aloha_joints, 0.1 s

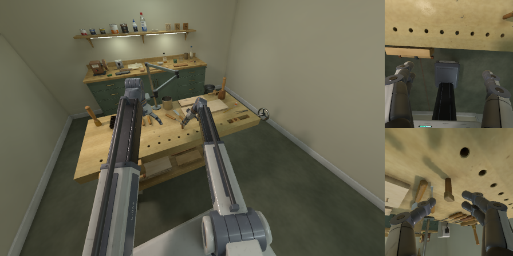R joints 18 90 260 29 -75 -155, 792 -289 92, 38 36 -85, -69 73 0, 49, tips 0 -34 145, 12 33 146, -12 33 146. L joints -17 109 230 0 -109 107, 639 -11 271, 0 0 -100, 0 -100 0, 126, tips 0 75 145, 12 -74 147, -12 -74 147. Torso joints 715. Camera 38 -33 771, 67 -28 -69, -39 -92 0
[-0.298, 1.901, 0.230, 0.000, -1.902, 1.868, 1.00, 0.000, 0.075, 0.145, 0.012, -0.074, 0.147, -0.012, -0.074, 0.147, 0.310, 1.566, 0.260, 0.499, -1.311, -2.704, 0.39, 0.000, -0.034, 0.145, 0.012, 0.033, 0.146, -0.012, 0.033, 0.146, 0.715]

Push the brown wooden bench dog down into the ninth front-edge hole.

[-0.298, 1.902, 0.230, 0.000, -1.903, 1.869, 1.00, 0.000, 0.075, 0.145, 0.012, -0.074, 0.147, -0.012, -0.074, 0.147, 0.280, 1.551, 0.266, 0.461, -1.282, -2.653, 0.34, 0.000, -0.031, 0.145, 0.012, 0.030, 0.146, -0.012, 0.030, 0.146, 0.715]
